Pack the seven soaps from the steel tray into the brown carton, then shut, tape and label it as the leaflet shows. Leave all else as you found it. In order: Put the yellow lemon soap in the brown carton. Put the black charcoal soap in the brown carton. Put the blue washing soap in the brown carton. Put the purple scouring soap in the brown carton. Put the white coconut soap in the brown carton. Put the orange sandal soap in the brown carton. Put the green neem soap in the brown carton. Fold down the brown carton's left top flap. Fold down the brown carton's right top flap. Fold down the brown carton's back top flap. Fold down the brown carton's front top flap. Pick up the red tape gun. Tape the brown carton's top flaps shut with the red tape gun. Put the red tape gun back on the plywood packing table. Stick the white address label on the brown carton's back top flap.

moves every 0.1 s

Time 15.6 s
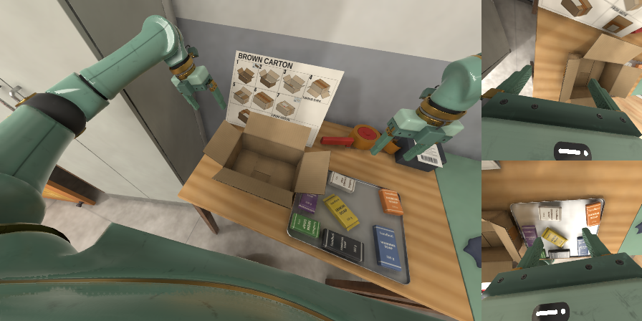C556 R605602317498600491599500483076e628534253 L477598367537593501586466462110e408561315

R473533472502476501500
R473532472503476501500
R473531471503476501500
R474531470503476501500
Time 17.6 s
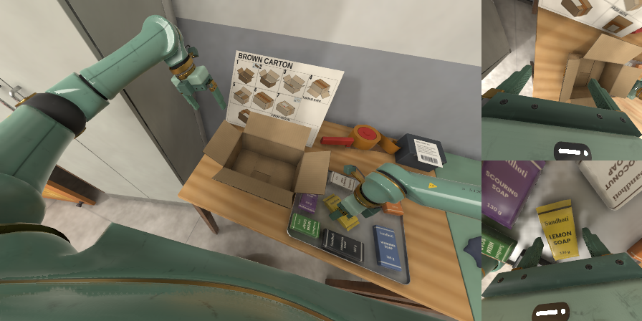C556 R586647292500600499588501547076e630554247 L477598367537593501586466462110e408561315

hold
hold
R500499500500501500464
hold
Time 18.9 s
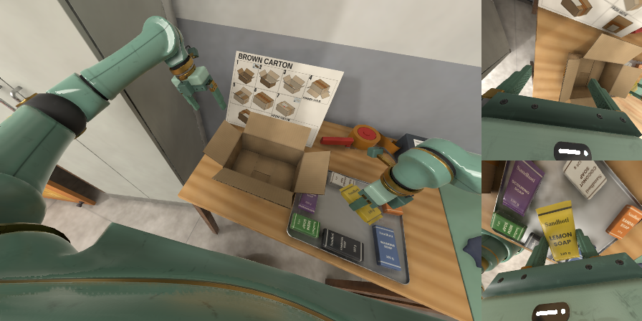C556 R590622292500600499591500541053e634542239 L477598367537593501586466462110e408561315

R491453507499516500500
R477461514499517500500
R463476521499515500500
R455491525500513500500e478495548
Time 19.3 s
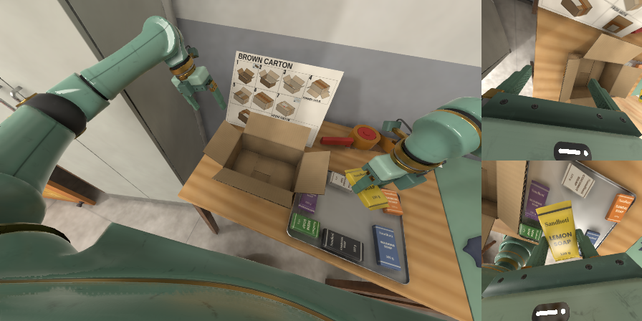C556 R582606298500600498598501519053e631537246 L477598367537593501586466462110e408561315

R451499528500512500500
R451500529501512500500
R451501529501512500500
R451500528501512500500
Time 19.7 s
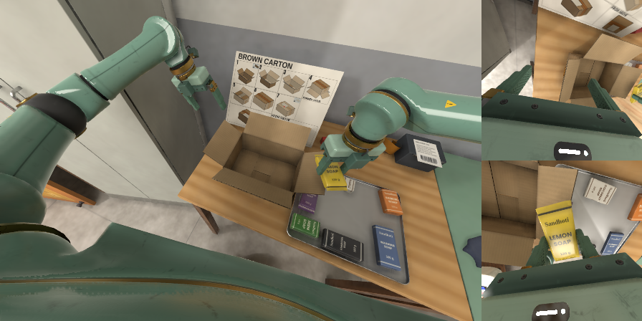C556 R561606310500600498600500502053e618537267 L477598367537593501586466462110e408561315

R451499526500511501500
R451499525501511501500
R451500526501512500500
R452501528501512500500
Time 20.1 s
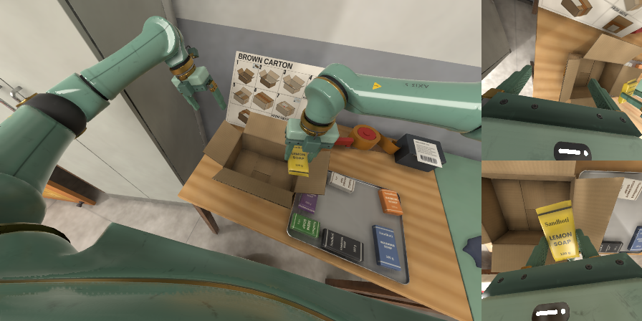C556 R541606321500600498599500485053e601540283 L477598367537593501586466462110e408561315

R452502527501512501500
R453502525501511501500
R454501526501511500500
R458499525501511500500
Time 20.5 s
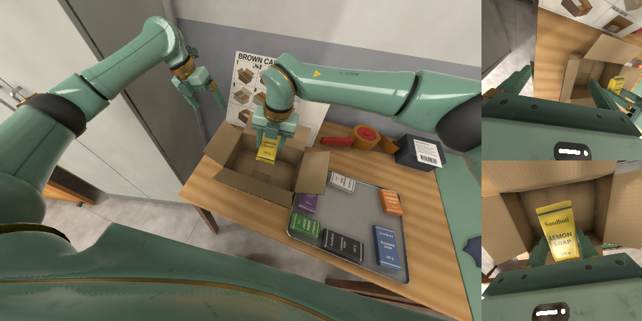C556 R521607332499600498595500468053e580542292 L477598367537593501586466462110e408561315

R473499516501507500500
R491499506
hold
hold
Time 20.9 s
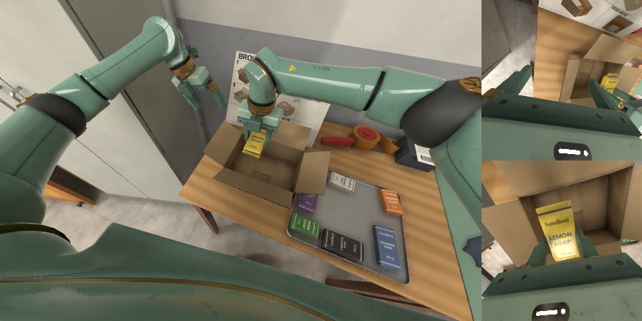C556 R514607336499600499593500462053e572543294 L477598367537593501586466462110e408561315

hold
hold
R501521501
R502543501
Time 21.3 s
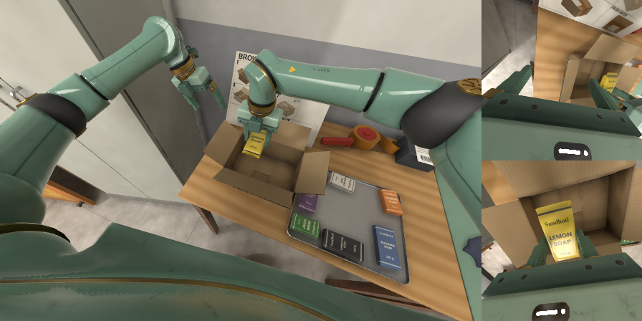C556 R515610337499600499593500462053e572545294 L477598367537593501586466462110e408561315

R501555501
R500556502
R500555501
R500552500
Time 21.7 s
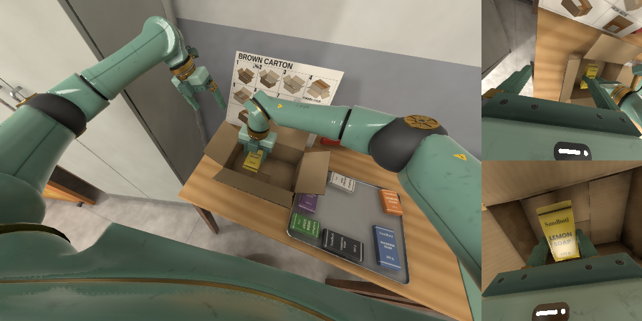C556 R515634337499600498593500462053e567559292 L477598367537593501586466462110e408561315

R500541499
R499527499501500500514
R499512500501500500512
hold
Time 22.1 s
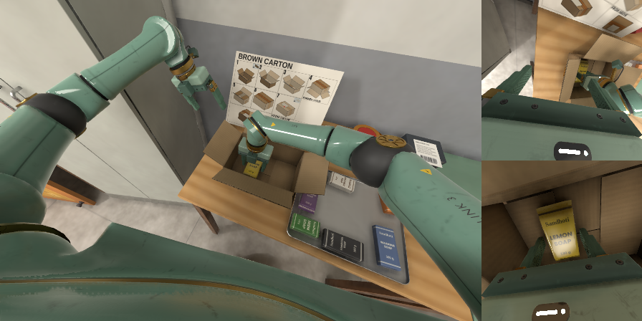C556 R515646337499600499593500462065e563566290 L477598367537593501586466462110e408561315

hold
R500500499
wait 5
R500499499
hold
hold
hold
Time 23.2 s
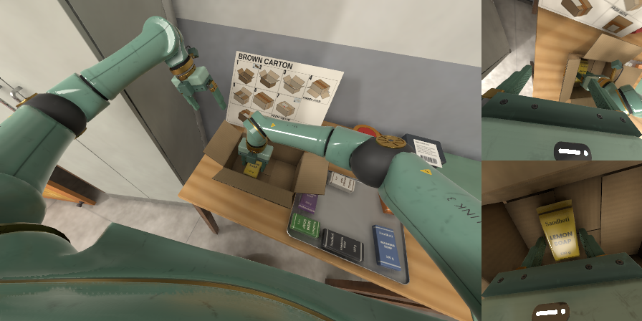C556 R514646337499600499593500462065e564566290 L477598367537593501586466462110e408561315

R501476499
R501453498
R500441499
R499442498
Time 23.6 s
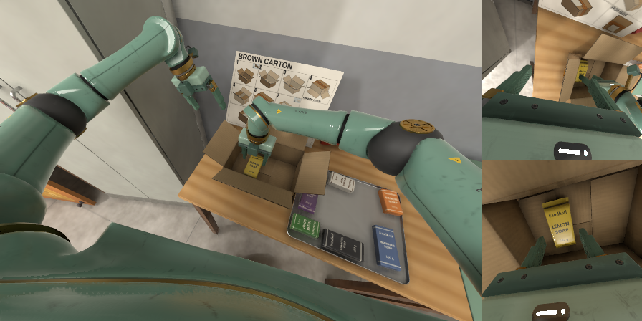C556 R515631337499600500593500462065e569557292 L477598367537593501586466462110e408561315

R501442496
R508447492499502500511
R522461483499513500500
R536478474499524500500
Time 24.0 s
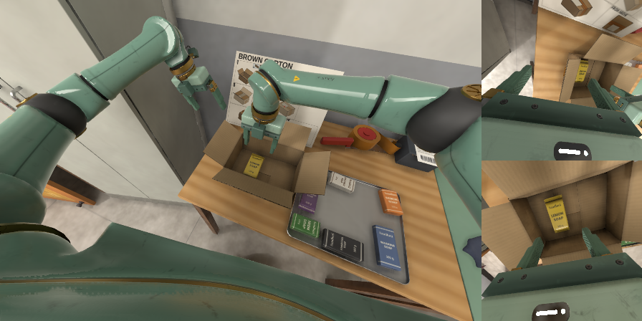C556 R519610333499600499590500456076e578544292 L477598367537593501586466462110e409561315

R545491469499528500500e554502482
R548498468499528500500
R547501468499527500500
R546501467499527500500
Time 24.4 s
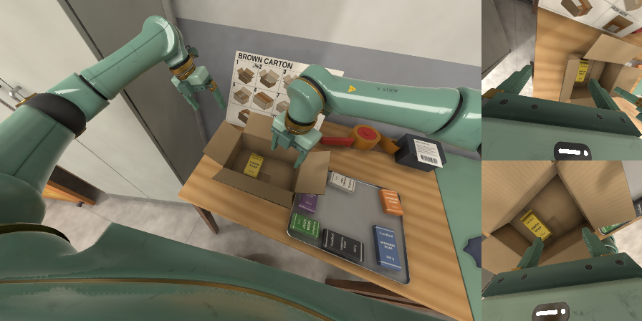C556 R537608320498600500565501424076e599545283 L477598367537593501586466462110e408561314

R546500466499527500500
R546499466499526500500
R546500467499526500500
R546502468499527499500
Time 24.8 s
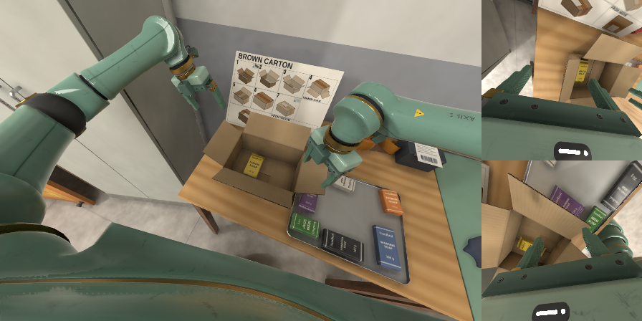C556 R556608306498600501532501405076e618547268 L477598367537593501586466462110e408561315

R545505465499528499500
R542509462499528500500
R534516458499524500500
R526522455499519500500
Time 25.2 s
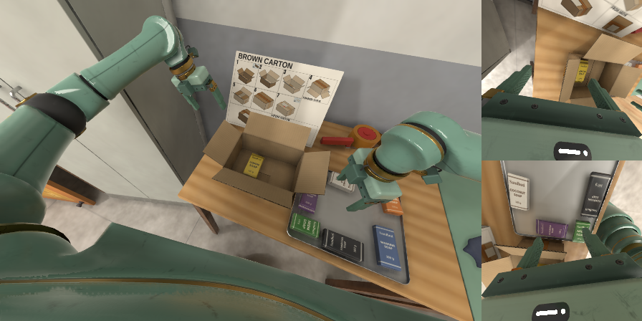C556 R573612291498600501494501400076e630550247 L477598367537593501586466462110e408561315

R517526454499516499500
R512528453499516499500
R511529455499515500500
R511527459500514500500
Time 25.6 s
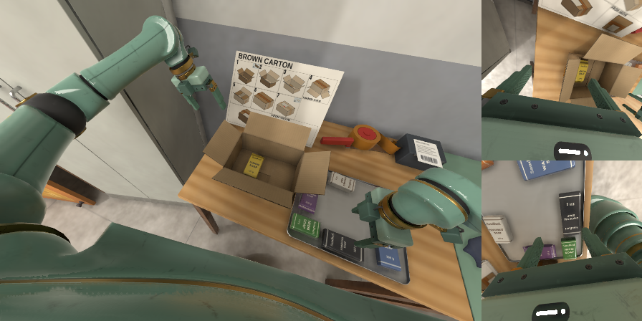C556 R579624271498600500471500404076e635553228 L477598367537593501586466462110e408561315

R508518473500509500500
hold
R500501499
R499500500
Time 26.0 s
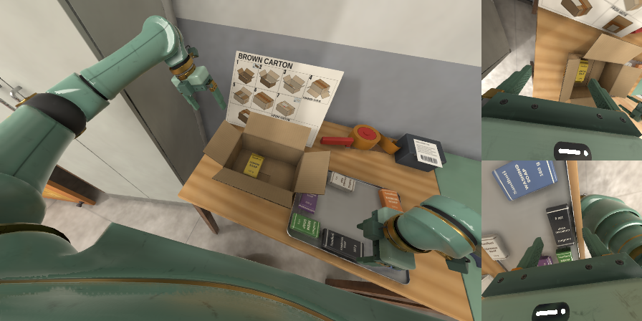C556 R581628265498600501463500407076e636554221 L477598367537593501586466462110e408561315

hold
hold
R495523503
R491545506e493522521
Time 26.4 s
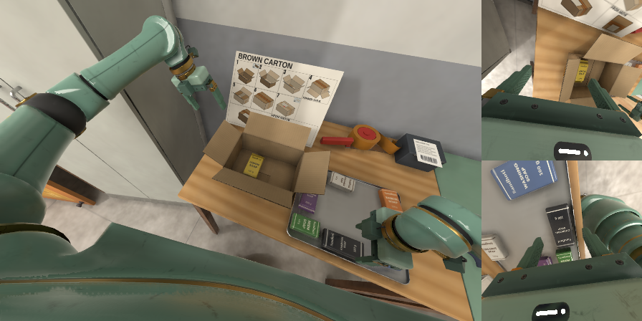C556 R580632265498600501463500407076e635556223 L477598367537593501586466462110e408561315

R493546504500500499500
R497533502500500499464
R498517500
hold
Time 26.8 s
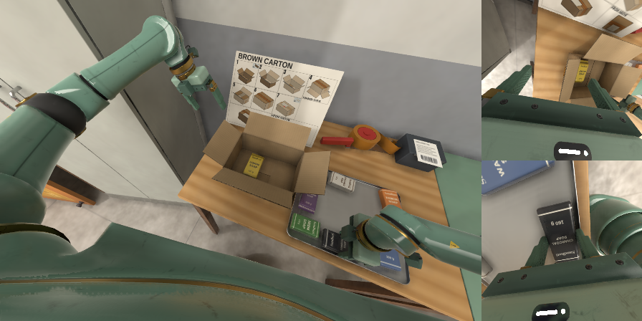C556 R578646267499600500463500407054e633563229 L477598367537593501586466462110e408561315

hold
R500498499
R503480499
R506458499
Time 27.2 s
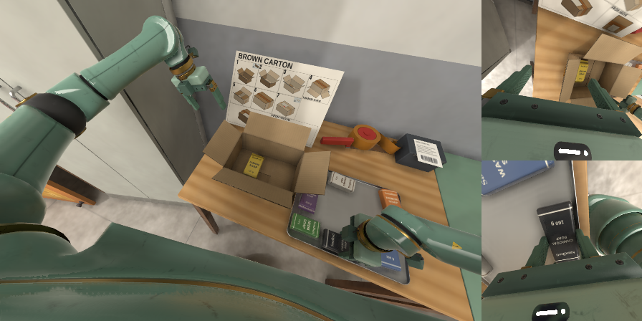C556 R579644266499600500463500407054e633561228 L477598367537593501586466462110e408561314

R510446503500497500500
R513446509500493500500
R516451522500488500500
R517456534499483500500
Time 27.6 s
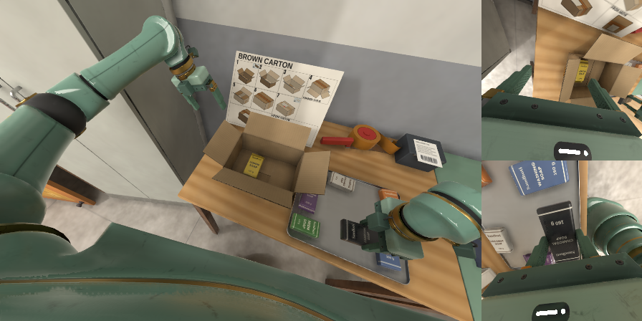C556 R584622271499600501472500404054e636551223 L477598367537593501586466462110e408561315

R515460540499480500500e499483521
R509463540500479500500
R493471540501476500500
R476481540501472500500
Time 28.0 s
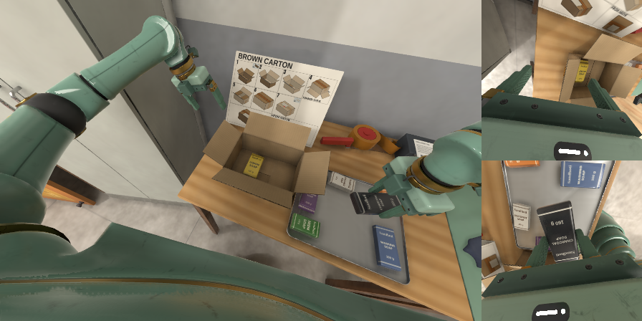C556 R588608285499600499499499400054e635545234 L477598367537593501586466462110e408561315

R462491537501471500500 L499500500
R455498534501473500500
R452501531500474500500
R451501530500473500500
